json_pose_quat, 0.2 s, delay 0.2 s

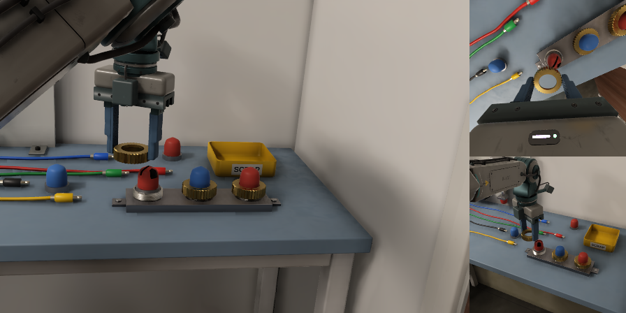R 674 16 103, 0 1 -100, 6 -100 -1, 57. Camera -48 -341 375, 91 24 -33, 28 -95 9
{"arm": {"position": [0.674, 0.016, 0.103], "rotation": [0.003, -1.000, -0.029, 0.002], "gripper": 0.057}}

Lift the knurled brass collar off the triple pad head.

{"arm": {"position": [0.620, 0.047, 0.083], "rotation": [0.000, -0.989, 0.146, 0.006], "gripper": 0.047}}
